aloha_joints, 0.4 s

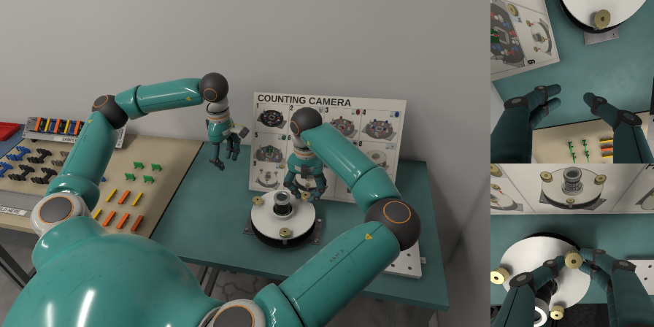R joints 117 53 -68 89 -84 98 -49, 549 -102 86, 0 -1 -100, 38 -93 0, 18, tips 0 -18 145, 12 19 146, -12 16 147. L joints 121 61 -67 98 -77 101 -109, 512 130 141, 0 0 -100, -100 -8 0, 33, tips 0 26 145, 12 -25 147, -12 -25 147. Torso joints 359. Base. Camera -59 -406 789, 59 48 -65, 57 -82 -9
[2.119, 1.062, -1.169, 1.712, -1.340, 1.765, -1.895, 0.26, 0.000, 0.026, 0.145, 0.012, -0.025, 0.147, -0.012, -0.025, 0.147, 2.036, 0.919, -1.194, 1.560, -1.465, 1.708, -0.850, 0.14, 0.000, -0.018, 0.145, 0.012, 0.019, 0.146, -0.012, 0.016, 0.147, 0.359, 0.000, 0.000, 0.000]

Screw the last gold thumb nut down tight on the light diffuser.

[2.119, 1.061, -1.169, 1.712, -1.340, 1.765, -1.895, 0.27, 0.000, 0.026, 0.146, 0.012, -0.025, 0.147, -0.012, -0.025, 0.147, 2.033, 0.919, -1.198, 1.561, -1.467, 1.701, -0.709, 0.02, 0.000, -0.009, 0.142, 0.012, 0.012, 0.144, -0.012, 0.008, 0.144, 0.359, 0.000, 0.000, 0.000]
